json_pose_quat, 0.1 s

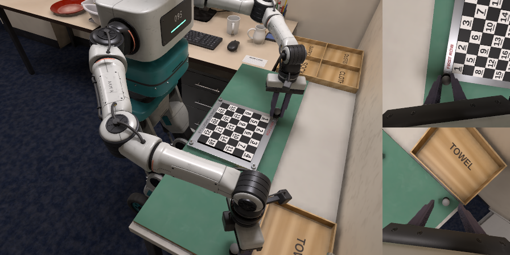R 562 -467 75, 0 0 -100, 57 -82 0, 76. L 525 88 55, 0 1 -100, -96 -29 0, 26. Base. Camera 586 -760 788, -32 62 -72, 89 45 -1
{"right": {"position": [0.562, -0.467, 0.075], "rotation": [0.001, 0.954, 0.300, 0.000], "gripper": 0.076}, "left": {"position": [0.525, 0.088, 0.055], "rotation": [0.003, -0.805, 0.594, 0.001], "gripper": 0.026}, "base": [0.000, 0.000, 0.000]}

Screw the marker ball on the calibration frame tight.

{"left": {"rotation": [0.003, -0.801, 0.599, 0.001], "gripper": 0.022}}
